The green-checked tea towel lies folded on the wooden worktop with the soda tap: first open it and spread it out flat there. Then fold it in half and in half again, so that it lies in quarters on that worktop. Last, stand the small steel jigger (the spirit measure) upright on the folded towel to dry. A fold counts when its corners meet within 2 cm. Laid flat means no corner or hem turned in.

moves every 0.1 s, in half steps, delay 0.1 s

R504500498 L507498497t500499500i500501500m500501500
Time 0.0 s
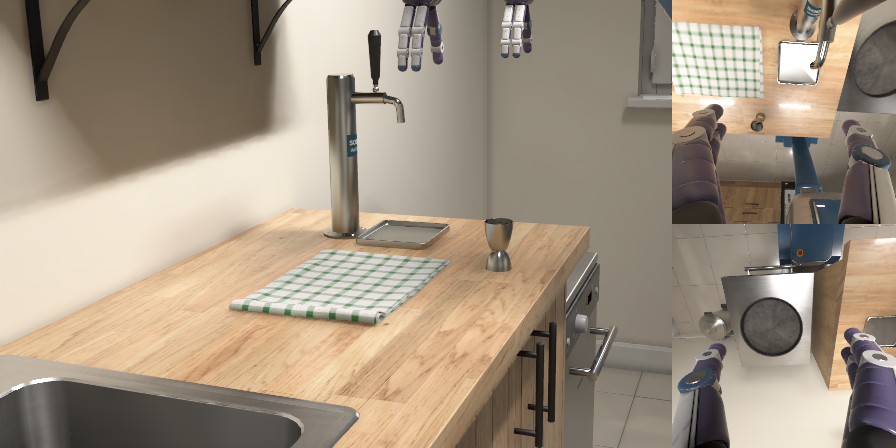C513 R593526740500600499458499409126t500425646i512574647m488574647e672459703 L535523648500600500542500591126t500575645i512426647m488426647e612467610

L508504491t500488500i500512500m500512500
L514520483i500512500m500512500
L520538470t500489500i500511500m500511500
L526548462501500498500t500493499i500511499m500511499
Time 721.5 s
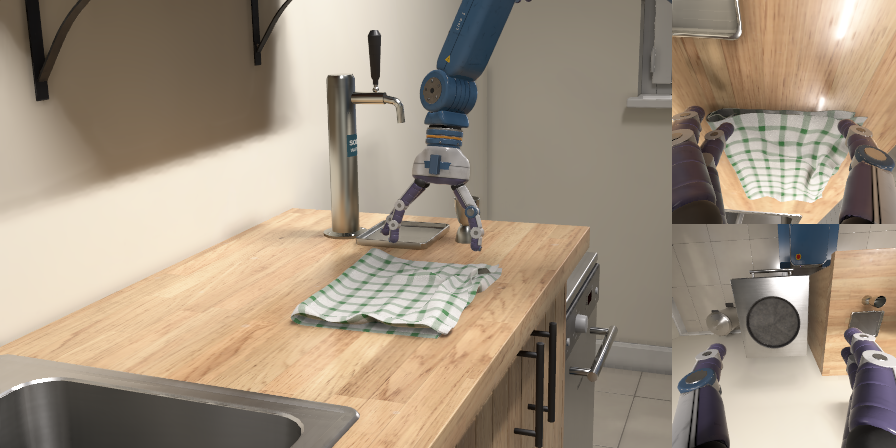C513 R593499740500600499458499409126t500425646i512574647m488574647e672431703 L535593620487597481590504458126t500570646i512411639m488436649e585465611

Lm500507500
Lm500507500
Lm500506500
Lm500506499
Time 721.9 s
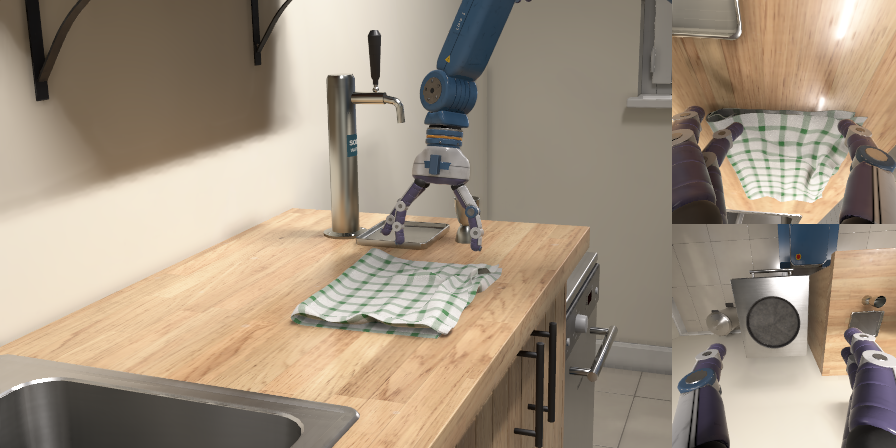C513 R593499740500600499458499409126t500425646i512574647m488574647e672431703 L535593620487597481590504458125t500570646i512411639m488446649e585465611

Lm500505499
Lm500505499
Lm500505499
Lm500505499
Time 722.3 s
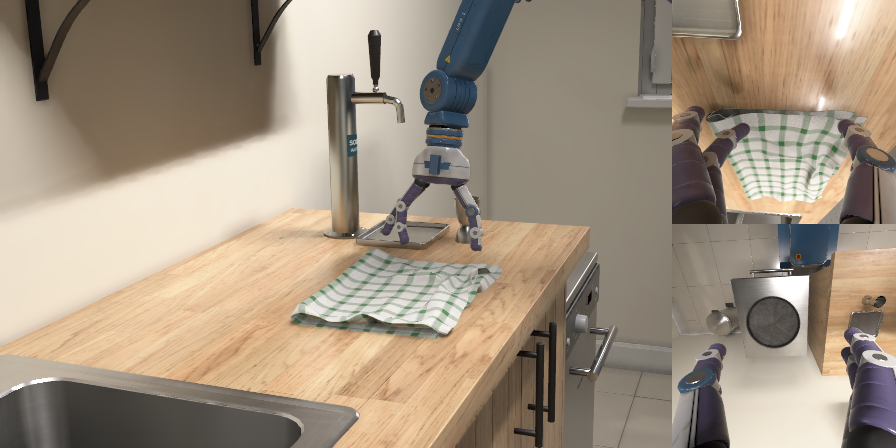C513 R593499740500600499458499409126t500425646i512574647m488574647e672431703 L535593620487597481590504458121t500570646i512411639m488453648e585465611

L506506492m500505498
L511516488m500503499
L512520486
L509520487501498503500
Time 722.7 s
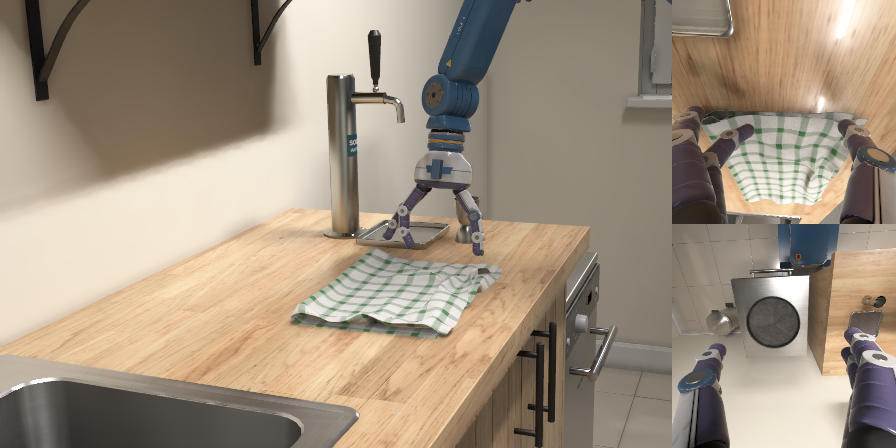C513 R593499740500600499458499409126t500425646i512574647m488574647e672431703 L536595619487597481590504458118t500570646i512411639m488459647e584466611

L506518487
L506516487500500500500
L504510491498500499500
L503508492498500499500
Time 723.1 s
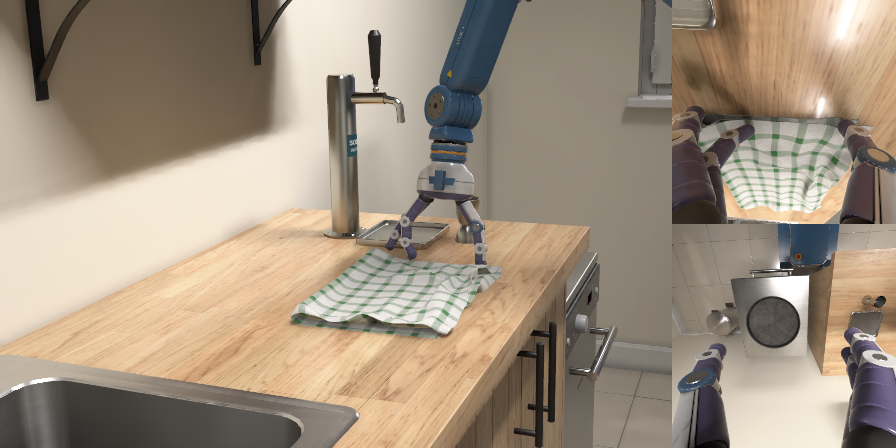C513 R593499740500600499458499409126t500425646i512574647m488574647e672431703 L536599618487597482591504458118t500570646i512411639m488459647e583469610

L503506495
L503506495
hold
L504504493500500500500
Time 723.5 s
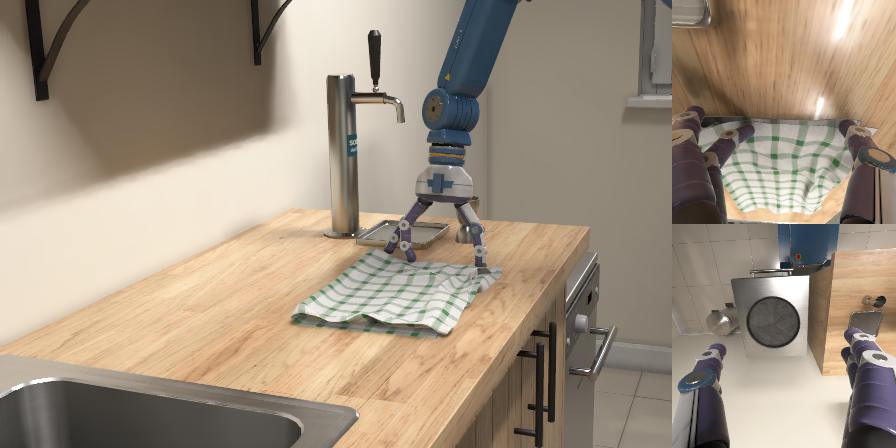C513 R594499740500600499458499409126t500425646i512574647m488574647e672431703 L536600618488597481591503458119t500571645i512411639m488459647e582470610

hold
hold
Lm500489500
Lm500485499
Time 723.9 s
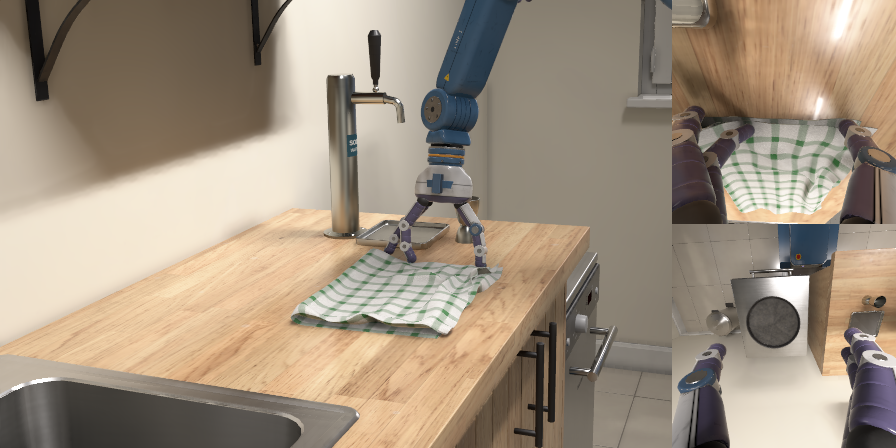C513 R594499740500600499458499409126t500425646i512574647m488574647e672431703 L536600618489597481591502458119t500571645i512411639m488459647e582471610

hold
Lm500489500
Lm500493500
hold
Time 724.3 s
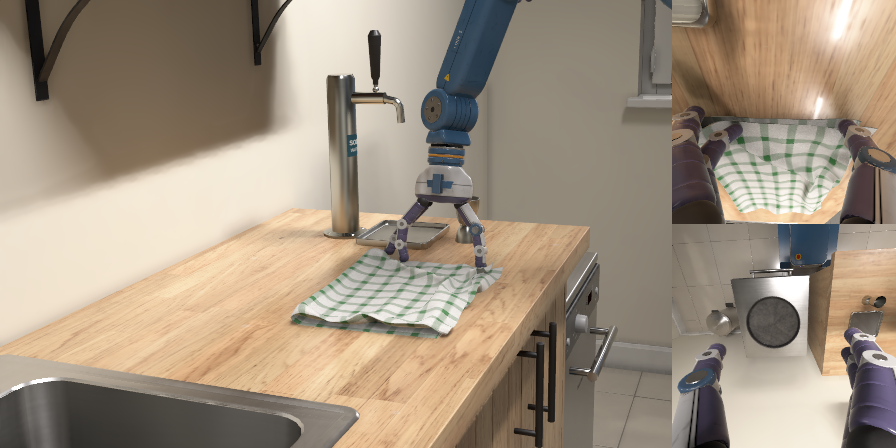C513 R593499740500600499458499409126t500425646i512574647m488574647e672431703 L536600618489597481591502458126t500571645i512411639m488444646e582471610

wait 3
L505500496
L505496496
L505492496501500506500
L504490498
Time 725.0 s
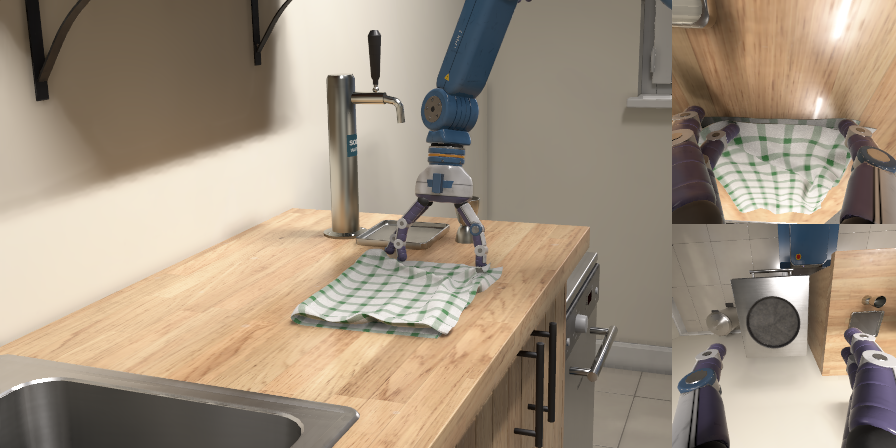C513 R593499740500600499458499409126t500425646i512574647m488574647e672431703 L536600618489598481591502458126t500570645i512411639m488441646e582470610

L503488502
L503488509
L502488516
L500490517
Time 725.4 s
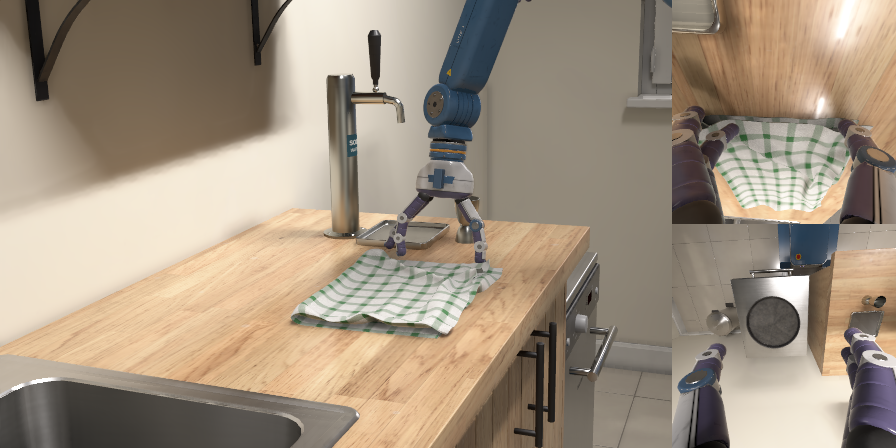C513 R593499740500600499458499409126t500425646i512574647m488574647e672431703 L536598619487597481591504458126t500570646i512411639m488441646e583469611

L500492514500500500500
L501494510
L501496506
L503498499500500500500
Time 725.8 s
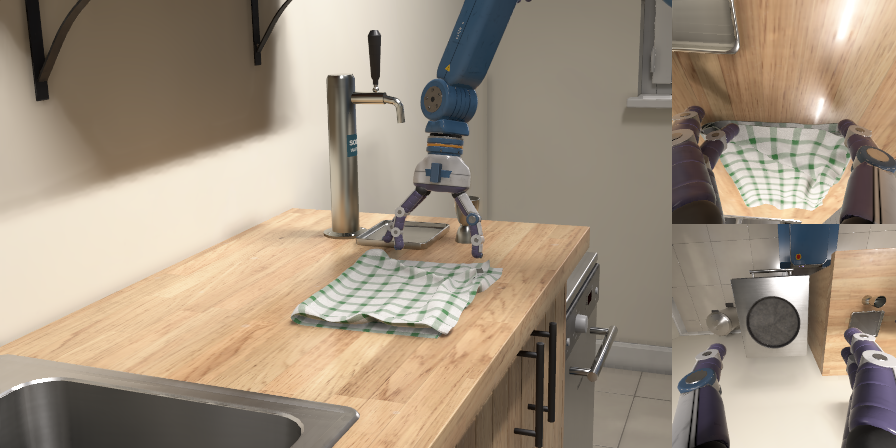C513 R593499740500600499458499409126t500425646i512574647m488574647e672431703 L536597623487597481591504458126t500570646i512411639m488441646e585468615

hold
hold
L511484491502508497500
L520470482504520491500
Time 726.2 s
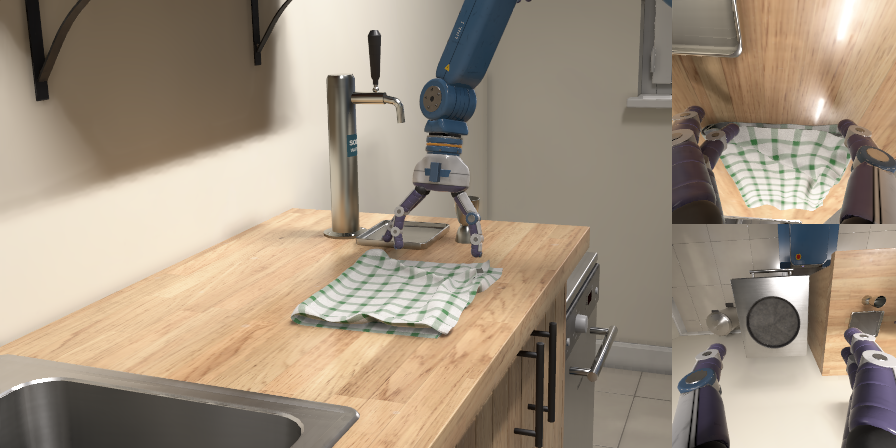C513 R593499740500600499458499409126t500425646i512574647m488574647e672431703 L535597624488597481591503458126t500570646i512411639m488441646e585469615

L528464473508532488500
L536470464509540487500
L543482457508546488500
L550496451508550488500
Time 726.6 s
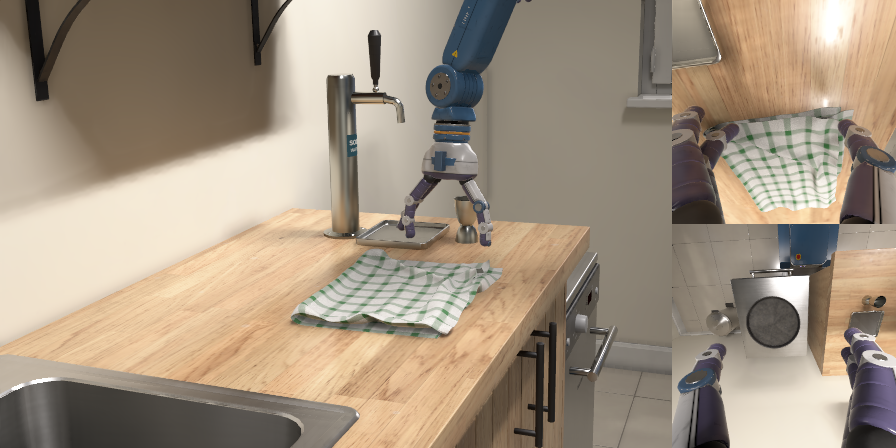C513 R593499740500600499458499409126t500425646i512574647m488574647e672431703 L541591620492599489580499440126t500570646i512411639m488441646e586461605

L554504449507554490500
L555506448507556490500
L549506453506546492500
L543504461504536493500
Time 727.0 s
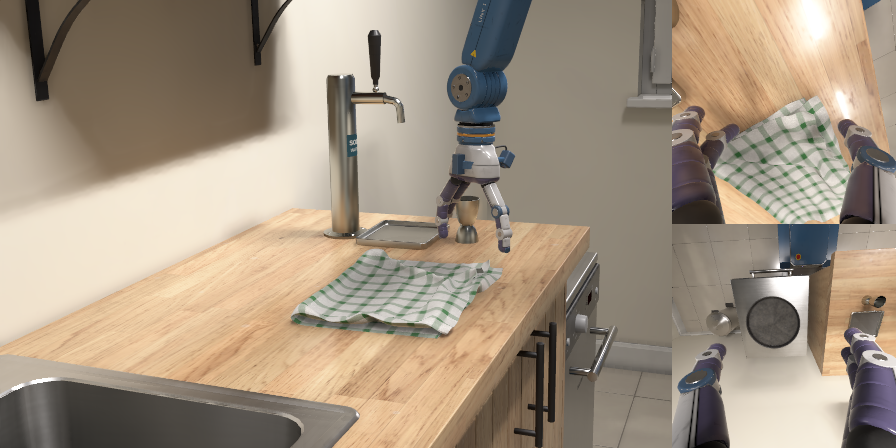C513 R593499740500600499458499409126t500425646i512574647m488574647e672431703 L551591611497600498550499414126t500570646i512411639m488441646e585459588

L530502474502522497500
L516500484
L508498488497500501500
hold
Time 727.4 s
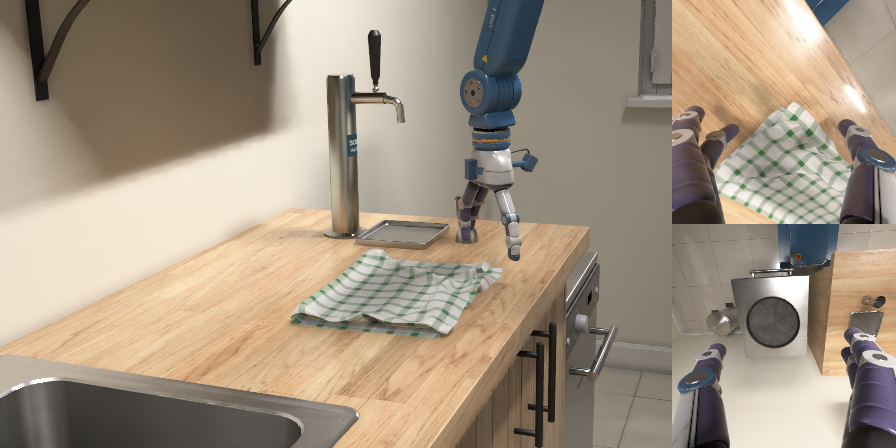C513 R593499739500600499458499409126t500425646i512574647m488574647e672431703 L555592608500600501534501406126t500570646i512411639m488441646e585460578

hold
L510498475496498499500
L508498460
L509498448494500498500
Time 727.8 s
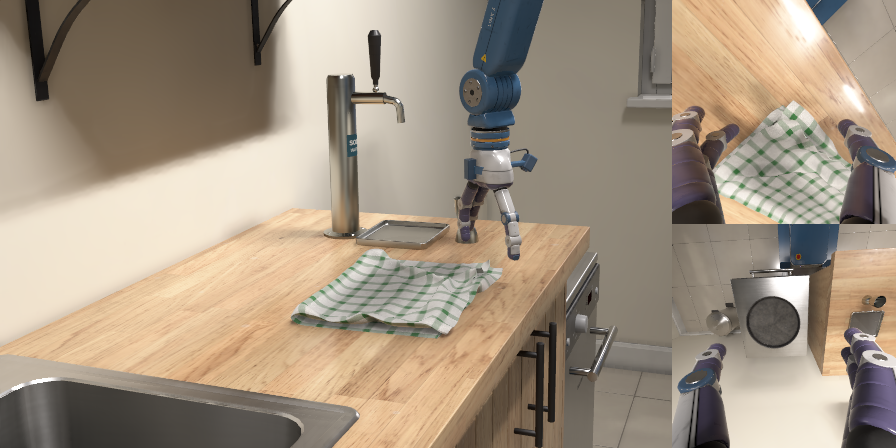C513 R593499740500600499458499409126t500425646i512574647m488574647e672431703 L555592607500600499534499406126t500570646i512411639m488441646e585460578

L510498439492500497500
L509498436492500497500
L510498439492498497500
L511500447492500497500
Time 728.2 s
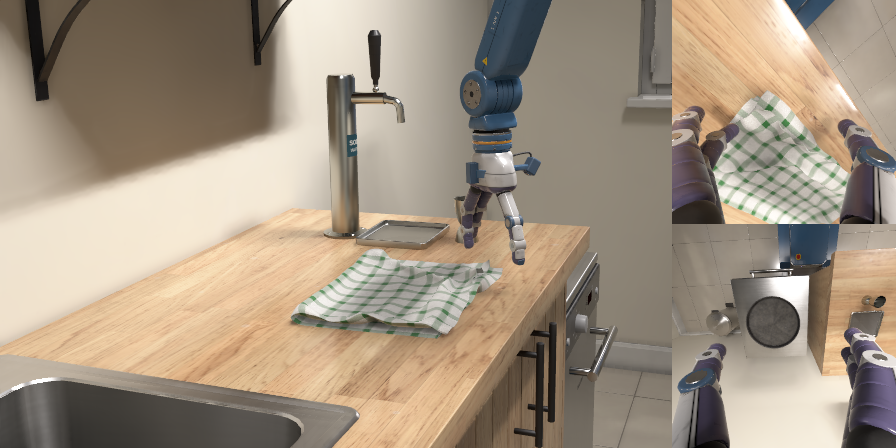C513 R593499740500600499458499409126t500425646i512574647m488574647e672431703 L555592597502600496534496406126t500570646i512411639m488441646e586464564

L512504457492500497500
L511510473
L513514487
L514514493
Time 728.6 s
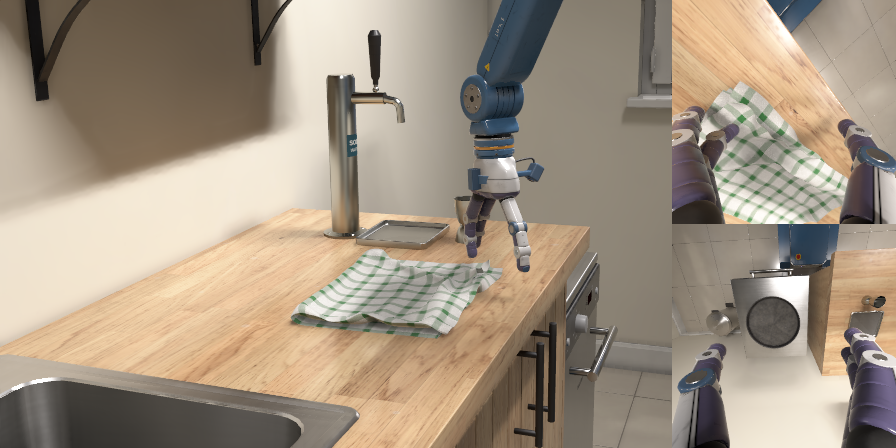C513 R593499740500600499458499409126t500425646i512574647m488574647e672431703 L555593590503600493534492406126t500570646i512411639m488441646e587467556

L516512494
L518508495
L521506497
L521504497
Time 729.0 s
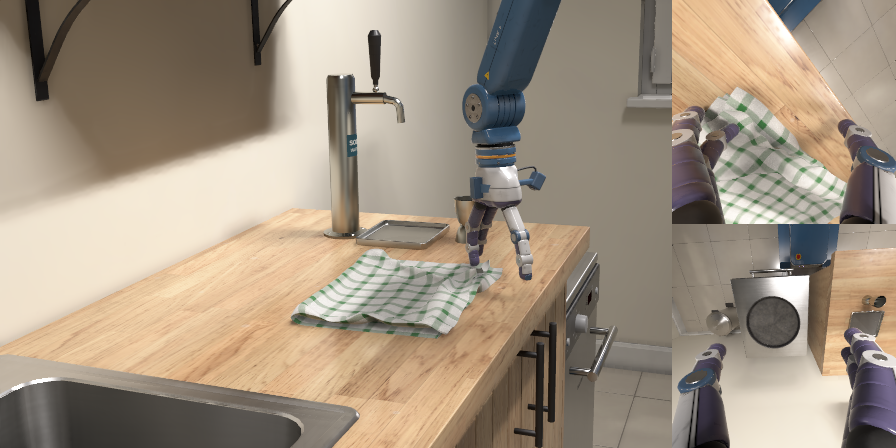C513 R593499740500600499458499409126t500425646i512574647m488574647e672431703 L556596591503600492534492406126t500570646i512411639m488441646e585468559

L521504497
L519502496
L519502496
L519502493
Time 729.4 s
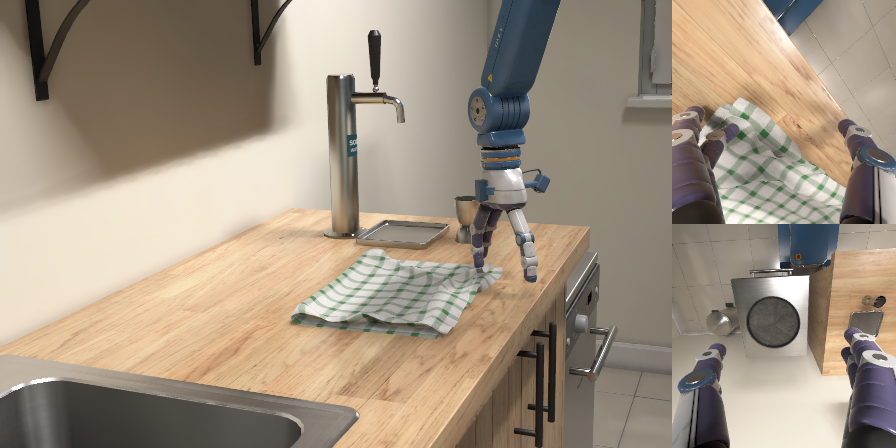C513 R593499740500600499458499409126t500425646i512574647m488574647e672431703 L558597592503600492534492406126t500570646i512411639m488441646e584468562

L518500495
L518500495
L518500495
L518500495
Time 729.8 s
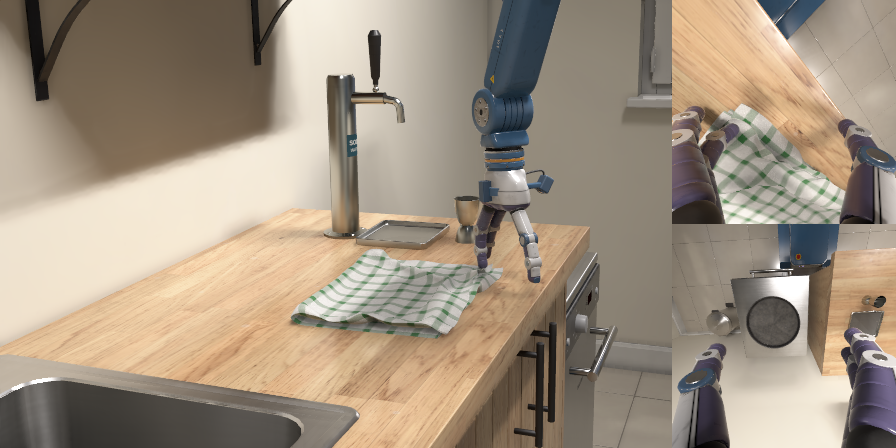C513 R593499740500600499458499409126t500425646i512574647m488574647e672431703 L560598593503600492534492406126t500570646i512411639m488441646e584468564

L517500497
L516500494
L514500493
hold
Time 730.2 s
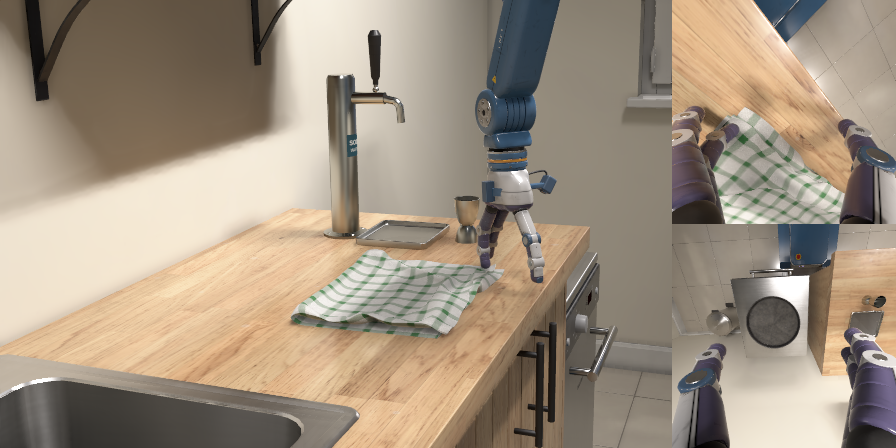C513 R593499740500600499458499409126t500425646i512574647m488574647e672431703 L561598595503600492534492406126t500570646i512411639m488441646e583467566

L513500492
hold
L512500489
hold
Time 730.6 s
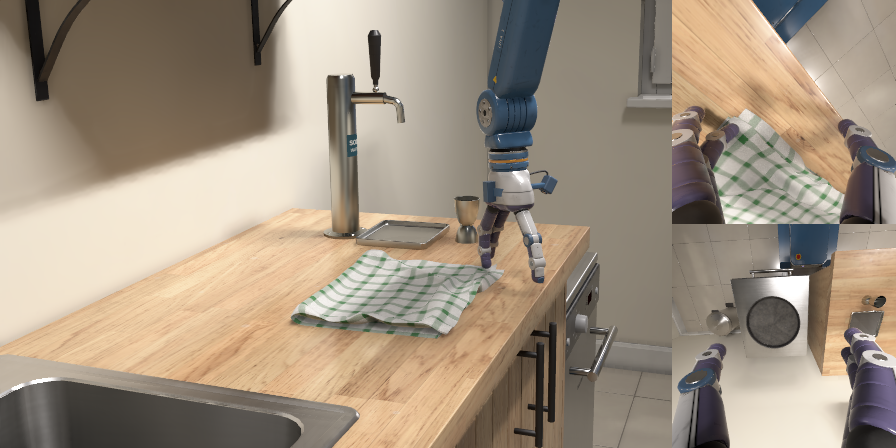C513 R593499740500600499458499409126t500425646i512574647m488574647e672431703 L562598595503600492534492406126t500570646i512411639m488441646e583467566

hold
L511496491
L511492491
L510486492
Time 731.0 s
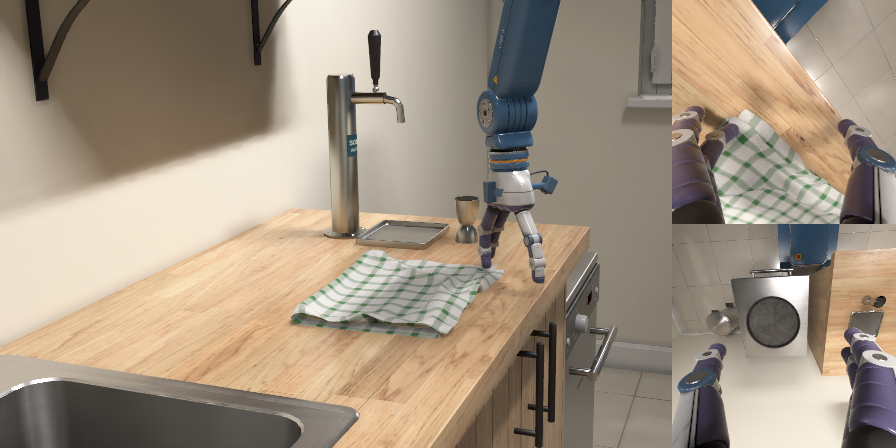C513 R593499740500600499458499409126t500425646i512574647m488574647e672431703 L562598595503600493534492406126t500570646i512411639m488441646e583467566

L509482494
L507476500
L505474503
L505476503
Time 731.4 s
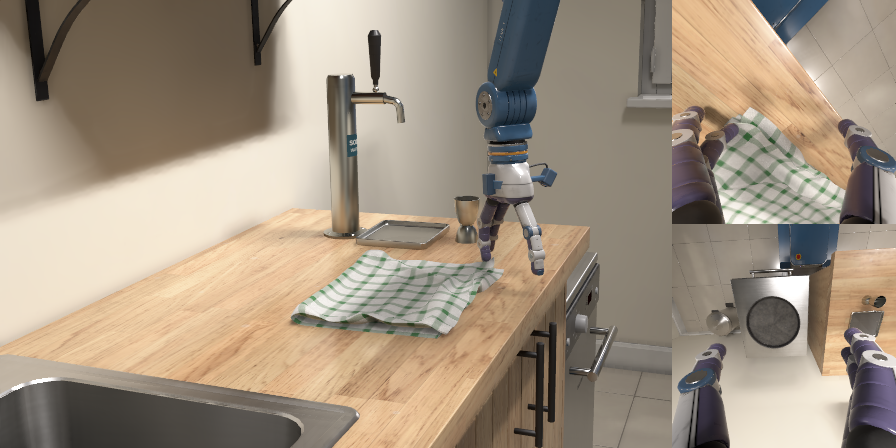C513 R593499740500600499458499409126t500425646i512574647m488574647e672431703 L562595596503600492534492406126t500570646i512411639m488441646e585464566

L506480502
L508488498
hold
hold
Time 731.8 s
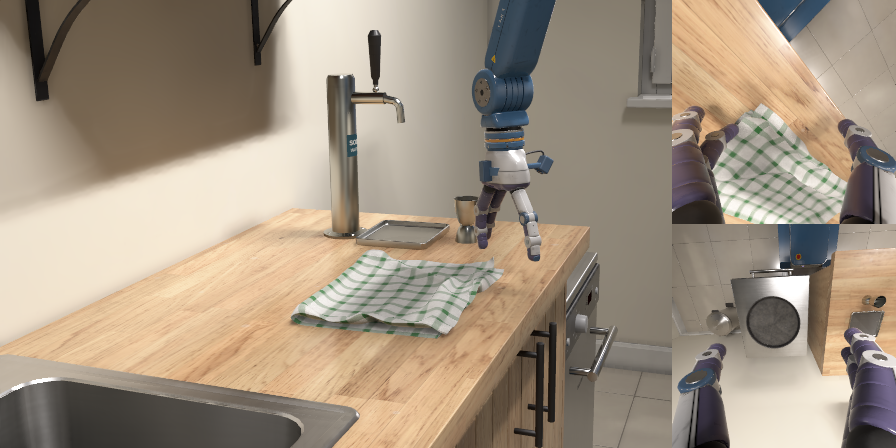C513 R593499740500600499458499409126t500425646i512574647m488574647e672431703 L561591599503600492534492406126t500570646i512411639m488441646e586461570

hold
L495492497499484502500
L481484507498468506500
L471482519499460509500
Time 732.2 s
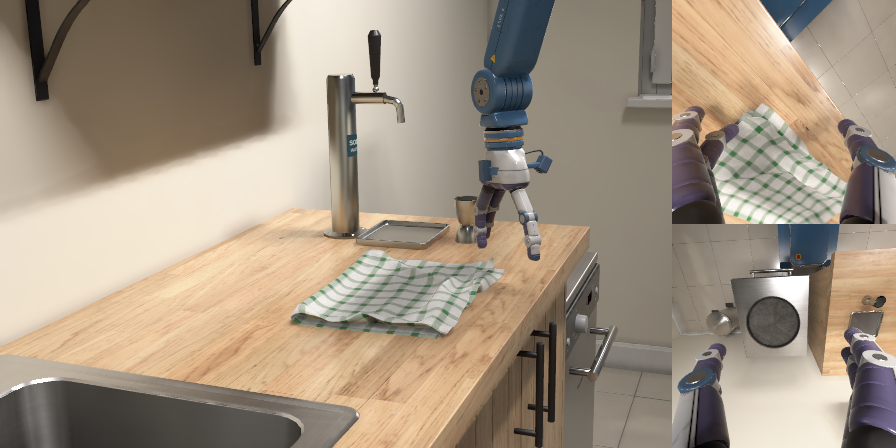C513 R593499740500600499458499409126t500425646i512574647m488574647e672431703 L560591599503600492538492408126t500570646i512411639m488441646e586460571

L462486528498456511500
L455496530495456511500
L454504532492460509500
L454508536492464509500
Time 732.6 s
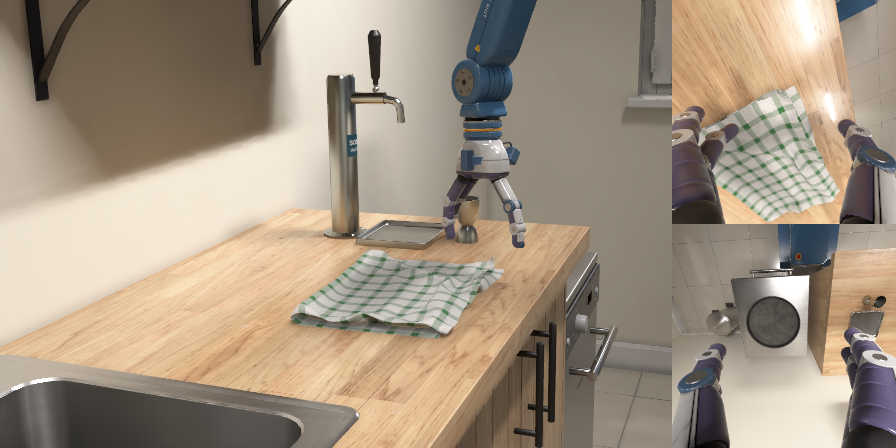C513 R593499740500600499458499409126t500425646i512574647m488574647e672431703 L551588606499600490565493424126t500570646i512411639m488441646e586458585

L453508538492466512500
L454510536492466512500
L454510536492466509500
L462508532493472507500
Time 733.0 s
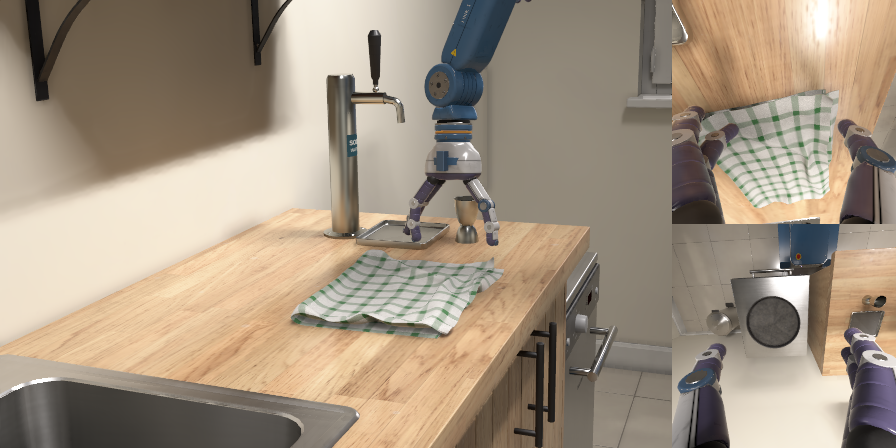C513 R593499740500600499458499409126t500425646i512574647m488574647e672431703 L540590614496598483582494444126t500570646i512411639m488441646e585462603

L470504526494476508500
L485502512
hold
L503498495
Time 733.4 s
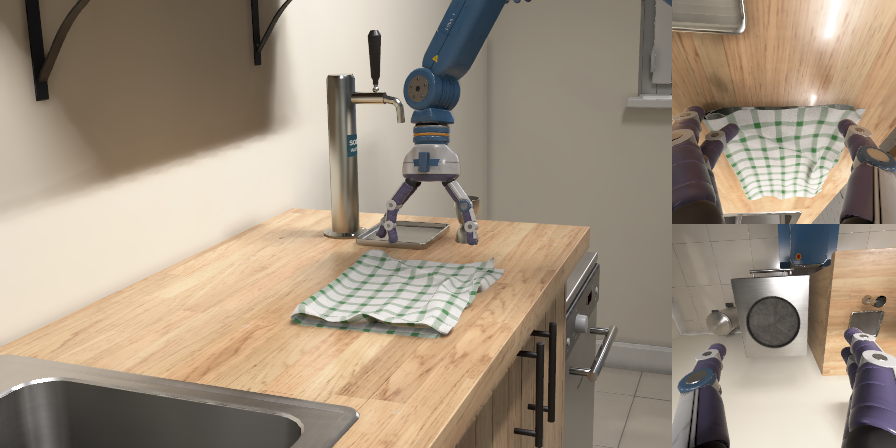C513 R593499740500600499458499409126t500425646i512574647m488574647e672431703 L533592620495597478591495458126t500570646i512411639m488441646e584468611

hold
Lt500506499i500494496m500505500
Lt500511496i500491494
Lt500511495
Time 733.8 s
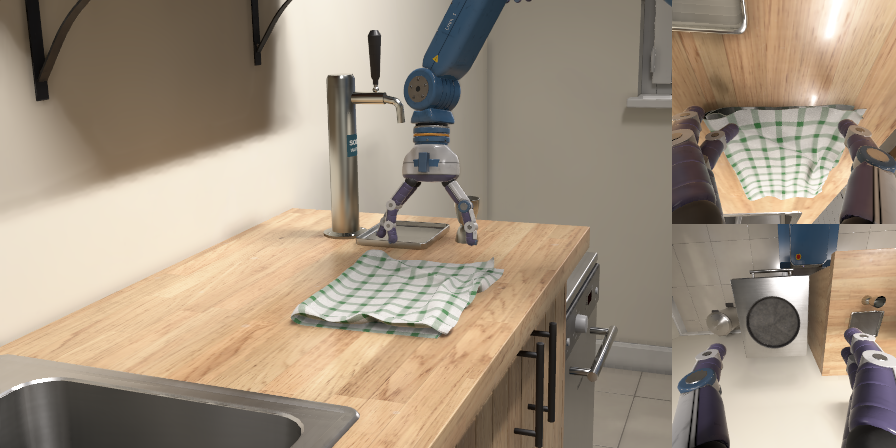C513 R593499740500600499458499409126t500425646i512574647m488574647e672431703 L533592620495597478591496458126t500571645i512410638m488441646e584468611

Lt500511495
hold
Lt500506497
Lt500505497
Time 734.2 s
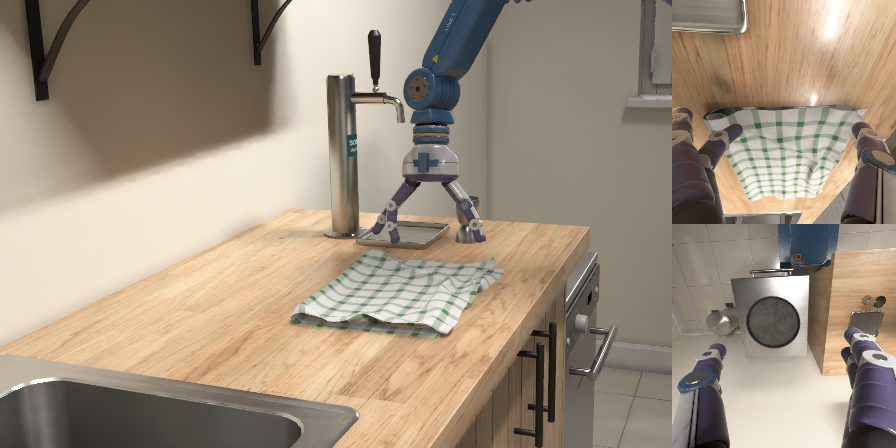C513 R593499740500600499458499409126t500425646i512574647m488574647e672431703 L533592620495597478591496458126t500585640i512402633m488445646e584468611

hold
hold
hold
hold
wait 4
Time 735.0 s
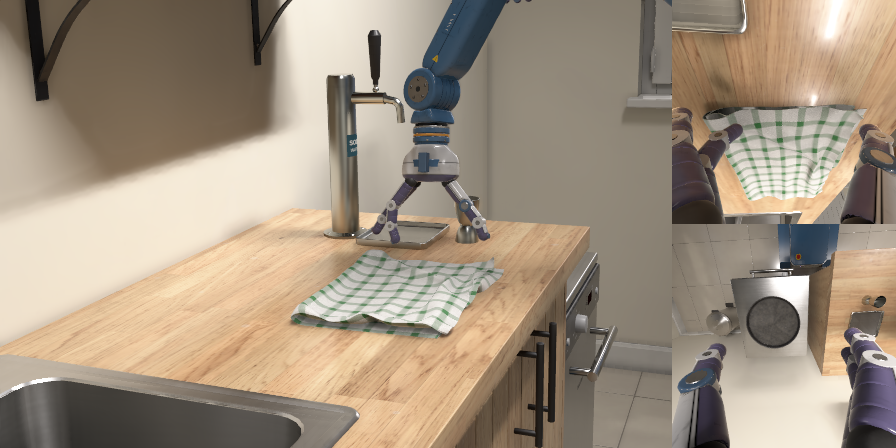C513 R593499740500600499458499409126t500425646i512574647m488574647e672431703 L533592620495597478591496458126t500590637i512402633m488445646e584468611

Lt500492505i500510507m500505500
Lt500493504i500516510
Lt500492505
Lt500479510i500515508
Lt500479509i500512505
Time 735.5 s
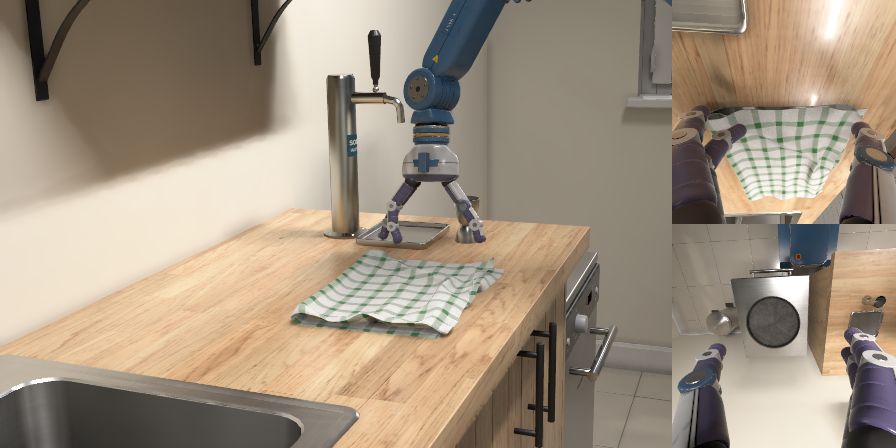C513 R593499740500600499458499409126t500425646i512574647m488574647e672431703 L533592620495597478591496458126t500582642i512416642m488450646e584468611

Lt500479508i500510504
Lt500478506i500507502
Lt500478504i500507501
Lt500481503i500506501
